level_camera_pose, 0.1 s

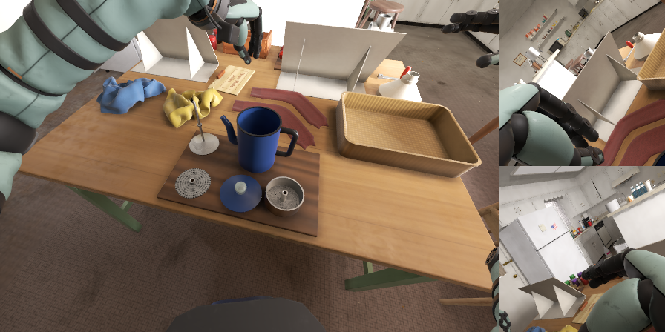R 293 95 284, -96 19 19, 17 -11 98, 81, tips 13 -10 103, 18 89 104, 3 90 105. L 6 166 392, 17 94 28, -59 33 -74, 6, tips 13 -30 104, 18 -48 106, 4 -48 105. Camera 1269, 2 80 60, 100 -2 0
R573524321404519519517489598081t500500500i500500500m500500500 L501542348517594528441533426006t500500500i500500500m500500500

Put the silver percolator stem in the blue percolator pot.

L495545351516594530445533423033t500514500i500486499m500486500
